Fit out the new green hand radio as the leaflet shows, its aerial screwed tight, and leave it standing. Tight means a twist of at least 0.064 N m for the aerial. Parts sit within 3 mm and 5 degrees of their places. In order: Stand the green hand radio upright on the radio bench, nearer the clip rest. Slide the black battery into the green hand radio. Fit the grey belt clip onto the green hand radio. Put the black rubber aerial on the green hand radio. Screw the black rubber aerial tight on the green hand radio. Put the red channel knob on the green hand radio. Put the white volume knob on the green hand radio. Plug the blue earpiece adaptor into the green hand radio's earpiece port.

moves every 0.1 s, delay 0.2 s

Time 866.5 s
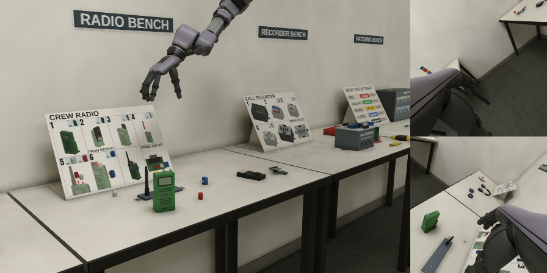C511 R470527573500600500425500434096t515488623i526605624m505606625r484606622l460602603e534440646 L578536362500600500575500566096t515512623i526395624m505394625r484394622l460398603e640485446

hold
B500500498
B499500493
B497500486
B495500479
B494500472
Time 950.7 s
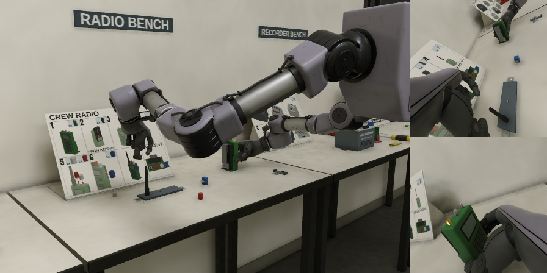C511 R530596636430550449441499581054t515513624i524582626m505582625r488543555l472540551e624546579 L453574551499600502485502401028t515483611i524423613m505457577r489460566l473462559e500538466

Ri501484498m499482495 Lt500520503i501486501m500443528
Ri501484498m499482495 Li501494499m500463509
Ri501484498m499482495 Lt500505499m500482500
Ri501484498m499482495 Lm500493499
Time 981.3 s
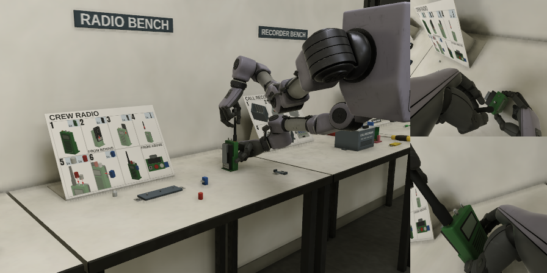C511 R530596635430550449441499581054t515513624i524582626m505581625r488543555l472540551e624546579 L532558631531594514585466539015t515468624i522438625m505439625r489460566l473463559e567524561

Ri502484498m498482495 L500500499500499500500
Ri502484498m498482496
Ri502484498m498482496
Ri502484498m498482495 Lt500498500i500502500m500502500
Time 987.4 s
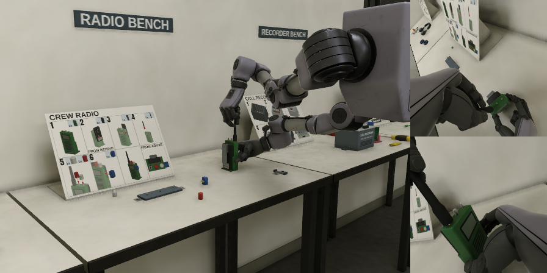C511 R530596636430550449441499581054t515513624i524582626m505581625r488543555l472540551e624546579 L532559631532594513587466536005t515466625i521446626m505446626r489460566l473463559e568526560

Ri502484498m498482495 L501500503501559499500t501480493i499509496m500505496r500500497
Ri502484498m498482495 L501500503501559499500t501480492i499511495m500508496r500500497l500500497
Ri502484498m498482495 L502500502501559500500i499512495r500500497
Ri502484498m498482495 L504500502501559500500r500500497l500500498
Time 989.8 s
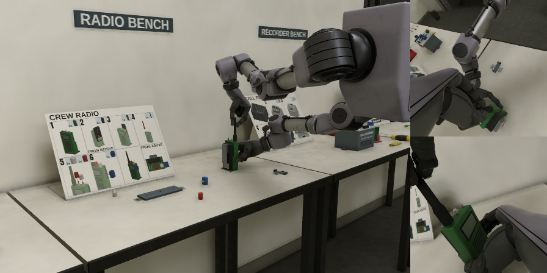C511 R530596636430550449441499581054t515513624i524582626m505581625r488543555l472540551e624546579 L533559631471595487413468463004t515464624i521444626m505446625r488457556l472460551e557521561

Ri502484498m498482495 L497500502500440500500t500504499i500496499m500496499
Ri502484498m498482495 L497501501500440501500i500496499
Ri502484498m498482495 L497501501499440501500i500496499m500497500
Ri502484498m498482495 L497500501499440501500t500500501i500498500r500501501l500501501
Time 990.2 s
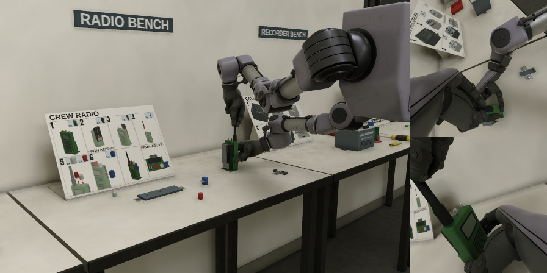C511 R530596635430550449441499581054t515513624i524582626m505582625r488543555l472540551e624546579 L532558631490594468469467411009t515466623i521441625m505443624r488457556l472460551e561530558

Ri502484498m498482495 L498500500500441501500m500498501r500502505l500501504
Ri502484498m498482496 L498500499500440501500r500503506l501502505
Ri502484498m498482496 L498501498499441500500r500502507l500502505
Ri502484498m498482495 L498501497499440500500m500499500r500501505l500501504
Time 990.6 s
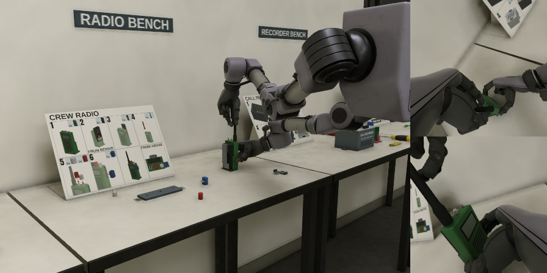C511 R530596636430550449441499581054t515513624i524582626m505581625r488543555l472540551e624546579 L532558632517594471546466418013t515467624i522438625m505440625r488458559l473461554e566533557

Ri502484498m498482495 L498500497499441501500t500501500l500500503
Ri502484498m498482495 L499500497499441501500r500500502
Ri502484498m498482495 L500500496499440500500
Ri502484498m498482495 L500500496499440500500
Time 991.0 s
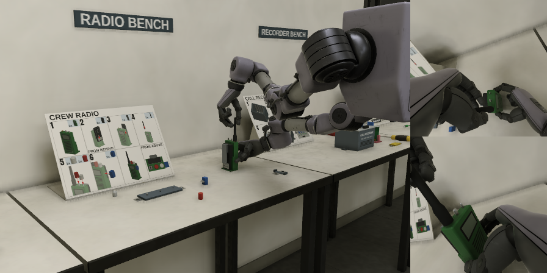C511 R530596635430550449441499581054t515513624i524582626m505582625r488543555l472540551e624546579 L532559631533594493592466482014t515467624i522439625m505439625r489460565l473462559e568530559

Ri502484498m498482496 L500499497499450501500
Ri502484498m498482495 L500499498499473501500
Ri502484498m498482495
Ri502484498m498482495 L500501499500499499500
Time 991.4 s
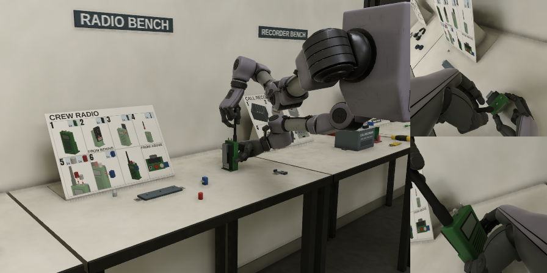C511 R530596636430550449441499581054t515513624i524582626m505581625r488543555l472540551e624546579 L532558631529594517580467549015t515468624i522439625m505439625r489460566l473462559e567523561

Ri502484498m498482495 L500500500
Ri502484498m498482495
Ri502484498m498482496 Lt500497500i500502500m500502500
Ri502484498m498482496 L501501500500501500500t500495500i500504500m500504500
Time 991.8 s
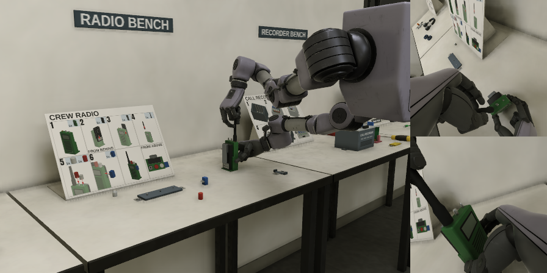C511 R530596636430550449441499581054t515513624i524582626m505581625r488543555l472540551e624546579 L532558631529594518579466551015t515468624i522439625m505439625r489460566l473462559e567523561

Ri502484498m498482495 L501501500500503500500t500495500i500504500
Ri502484498m498482495 L500501500500506500500t500497500i500504500m500504500
Ri502484498m498482495 L499501500500517500500t500501500i500504500m500504500
Ri502484498m498482495 L499501502500536500500i500505500m500504500
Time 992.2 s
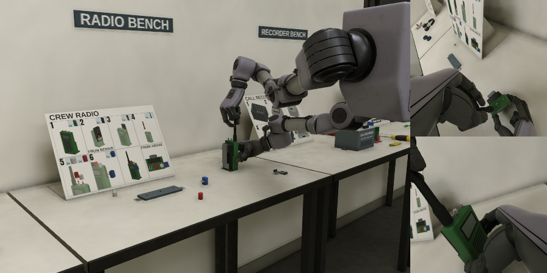C511 R530596635430550449441499581054t515513624i524582626m505582625r488543555l472540551e624546579 L532558631529594517580466549007t515464625i521442625m505443625r489460566l473462559e567524561

Ri502484498m498482496 L500501503501552500500i500505500m500504500
Ri502484498m498482496 L501500503501559500500t500494498i500501499m500500499
Ri502484498m498482496 L502500503501559500500t501486496i500503498m500503498r500500498l500500499
Ri502484498m498482495 L502500503500558500500t501480493i499508496m500505497r500500497l500500497
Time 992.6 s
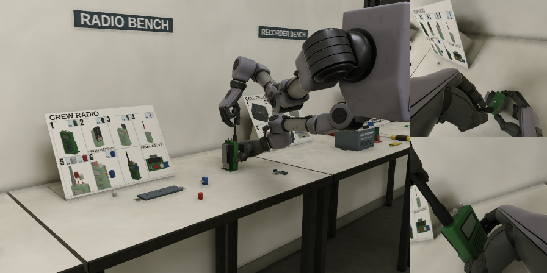C511 R530596635430550449441499581054t515513624i524582626m505581625r488543555l472540551e624546579 L532559631534594499594466499005t515466625i521446626m505447625r489460566l473462559e568530559

Ri502484498m498482495 L502500502501559500500t501481493i499510496m500507497r500500497
Ri502484498m498482495 L503500502501559499500m500507496r500500497l500500498
Ri502484498m498482495 L504500501501560499500i499511496r500500497l500500498
Ri502484498m498482495 L503500500500559499500r500500497l500500498
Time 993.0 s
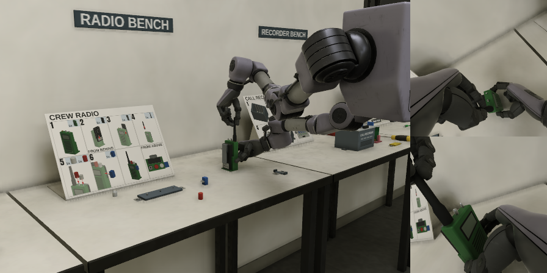C511 R530596636430550449441499581054t515513624i524582626m505581625r488543555l472540551e624546579 L532559632522594474562466429000t516462624i521445625m505448624r489460563l473462556e567533557

Ri502484498m498482495 L503500499500559499500m500506497r500500497l500500498
Ri502484498m498482495 L504500499500560499500
Ri502484498m498482496 L503500498500560499500t500483493r500499498l500499498
Ri502484498m498482496 L503500497500559499500
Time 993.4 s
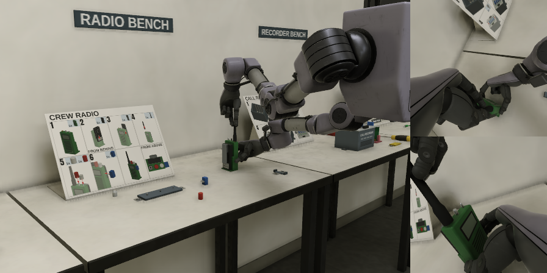C511 R530596635430550449441499581054t515513624i524582626m505581625r488543555l472540551e624546579 L533559631496594466488466407000t516462624i521445625m505448624r489460559l473462554e562530558

Ri502484498m498482495 L502500497500558499500
Ri502484498m498482495 L502500497500559499500r500499498l500499499
Ri502484498m498482495 L501500497500549499500
Ri502484498m498482495 L501500498499527499500
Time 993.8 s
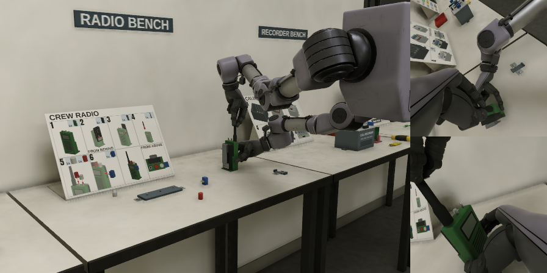C511 R530596636430550449441499581054t515513624i524582626m505582625r488543555l472540551e624546579 L533559631472594481422467447000t516461624i521445625m505448624r488459557l473461552e557521561

Ri502484498m498482495
Ri502484498m498482495
Ri502484498m498482495 L500500499
Ri502484498m498482495 Lt499486495i499510496m500504498r500499500l500499499
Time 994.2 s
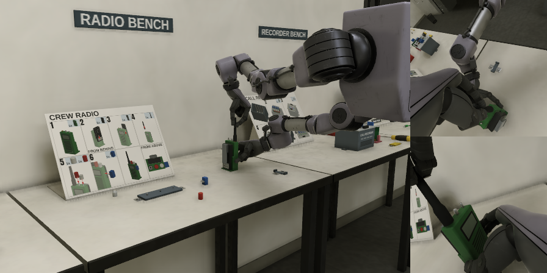C511 R530596636430550449441499581054t515513624i524582626m505581625r488543555l472540551e624546579 L533559631469595491408468477000t516461624i521445625m505448624r488458556l472460552e557517562

Ri502484498m498482496 Lt499489497i499508497m500503499
Ri502484498m498482496 L500500500500499500500t499494498i500505498m500502499
Ri502484498m498482495 L500500500500496500500t500499500i500501500m500501500r500501500l500501501
Ri502484498m498482495 L500500500500484501500t500500499i500499500m500499500
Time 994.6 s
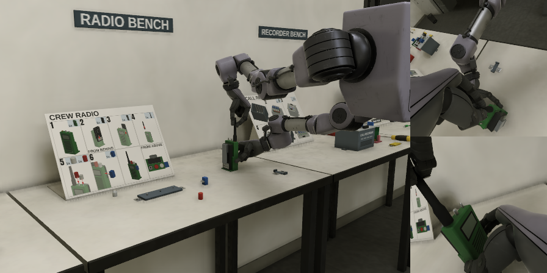C511 R530596635430550449441499581054t515513624i524582626m505582625r488543555l472540551e624546579 L533559631469595491408468476001t516462624i521445625m505448624r488457556l472460551e557517562

Ri502484498m498482495 L500500502499464501500
Ri502484498m498482495 L499500503499448500500t500500499m500499499
Ri502484498m498482495 L498500503500442500500t501500500i500499500m500499500
Ri502484498m498482495 L498501502500440501500t501503500i500496500m500496500
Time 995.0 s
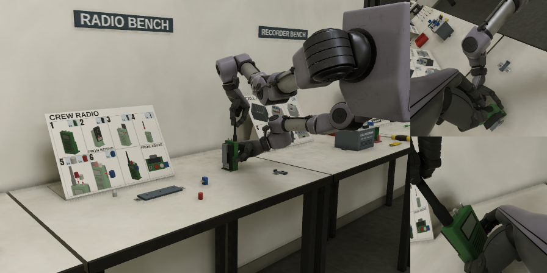C511 R530596635430550449441499581054t515513624i524582626m505582625r488543555l472540551e624546579 L533559631475594477428467439005t515464624i521443626m505446624r488458556l472461552e558523560

Ri502484498m498482495 L498501502500439501500
Ri502484498m498482495 L497500501500441500500t500503500i500497500m500498500
Ri502484498m498482496 L497500500500440500500t499501500i500498499m500497500r500501504l500501503
Ri502484498m498482496 L497501499499441500500i500499500m500497501r500501507l500501505
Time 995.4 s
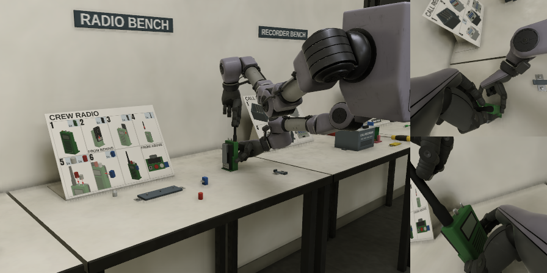C511 R530596635430550449441499581054t515513624i524582626m505582625r488543555l472540551e624546579 L532559631501594467499467406011t516467624i522440626m505442624r488458556l472461552e563532558

Ri502484498m498482495 L497501499499441501500m500497501r500501508l500501505
Ri502484498m498482495 L497501498499440501500l500501504
Ri502484498m498482495 L498500498499441501500r500500503
Ri502484498m498482495 L499500497499441500500t500500501r500500502l500500502
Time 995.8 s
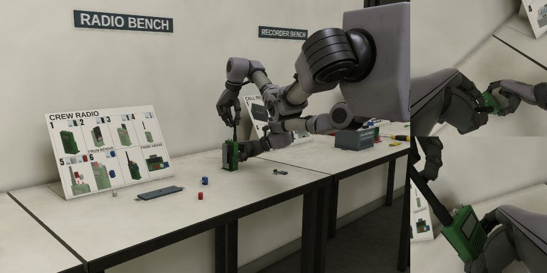C511 R530596635430550449441499581054t515513624i524582626m505582625r488543555l472540551e624546579 L532559631526594478570466437014t515467624i522439626m505439625r489460564l473462558e567533557

Ri502484498m498482495 L500500497499440500500l500500501
Ri502484498m498482495 L500500496499439500500
Ri502484498m498482495 L500500497499441501500
Ri502484498m498482495 L500500497499450501500
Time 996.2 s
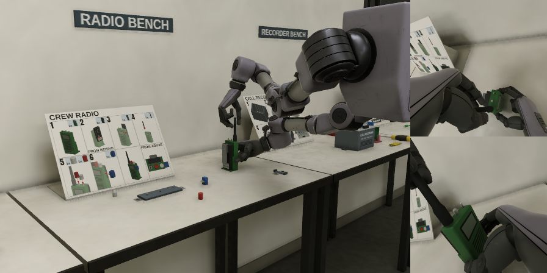C511 R530596635430550449441499581054t515513624i524582626m505581625r488543555l472540551e624546579 L532559631534594504593466511014t515467625i522439626m505439625r489460566l473462559e568528560

Ri502484498m498482495 L500500498500473501500
Ri502484498m498482496 L500500499500492500500
Ri502484498m498482496
Ri502484498m498482495
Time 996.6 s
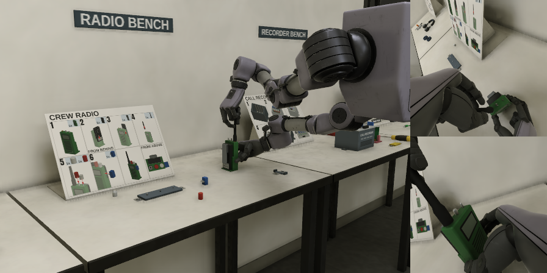C511 R530596635430550449441499581054t515513624i524582626m505582625r488543555l472540551e624546579 L532559631528594518579467551014t515467625i522439626m505439625r489460566l473462559e568524561

Ri502484498m498482495 Lt500496500i500504500m500503500
Ri502484498m498482495 L500500500500501500500t500494500i499506500m500505500
Ri502484498m498482495 L500500500500503500500t500494500i499506500m500505500
Ri502484498m498482495 L500500500500506500500t500499499i499507499m500505500
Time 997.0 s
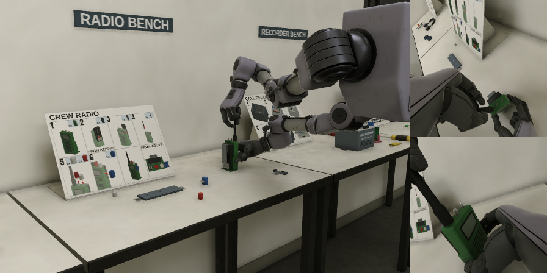C511 R530596635430550449441499581054t515513624i524582626m505582625r488543555l472540551e624546579 L532559631528594518579467551008t515465625i521442626m505442625r489460566l473462559e567523561

Ri502484498m498482495 L500501501500517499500i500505499m500505500
Ri502484498m498482496 L500501502500536499500t500494498i500503499m500501499
Ri502484498m498482496 L500500503501552500500t501485496i500505498m500502498r500500498l500500499
Ri502484498m498482495 L501500503501559500500t501479493i499508497m500505496r500500497l500500497
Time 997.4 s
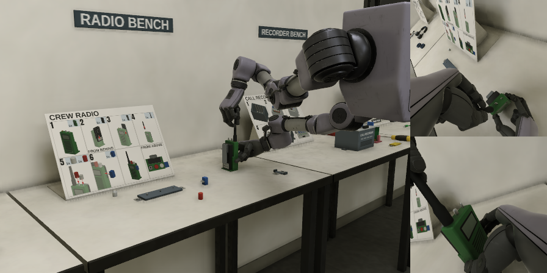C511 R530596635430550449441499581054t515513624i524582626m505581625r488543555l472540551e624546579 L532559631533594509590466529004t516465625i521446626m505446626r489460566l473462559e568526560

Ri502484498m498482495 L501501503501559500500t501478492i499511496m500509496r500500497
Ri502484498m498482495 L501501503501559500500t501480492i499511495m500510495r500500497l500500498
Ri502484498m498482495 L502501502501560499500t500482494i499510496m500509496r500500497l500500498
Ri502484498m498482495 L503501502500560499500t500480492i499511495m500509495r500500497l500500498
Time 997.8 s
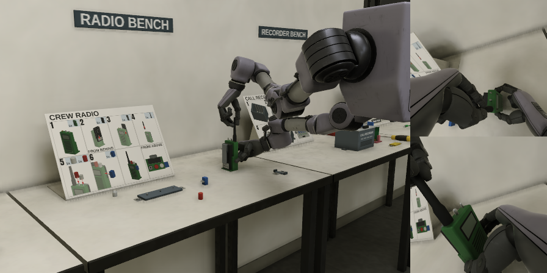C511 R530596636430550449441499581054t515513624i524582626m505582625r488543555l472540551e624546579 L532559632529594483581466452001t516461624i521446626m505445625r489460562l473462556e568532558

Ri502484498m498482495 L504501501500560499500i499510496r500500497l500500498
Ri502484498m498482496 L504501500500558499500r500499497l500499498
Ri502484498m498482495 L504501499500559499500l500499498
Ri502484498m498482495 L504500498500560499500
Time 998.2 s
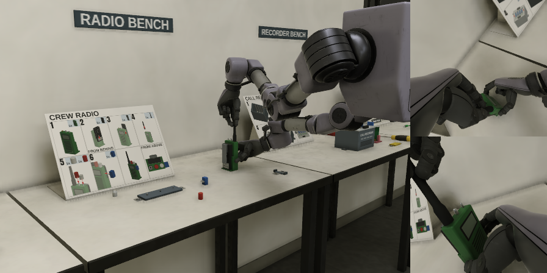C511 R530596636430550449441499581054t515513624i524582626m505582625r488543555l472540551e624546579 L532559632506594467518466408001t516461624i521446625m505445625r488459558l473462554e564532557

Ri502484498m498482495 L503500497500560498500r500499498l500499498
Ri502484498m498482495 L503501497500558498500
Ri502484498m498482495 L502500497500560499500
Ri502484498m498482495 L502500496499559500500
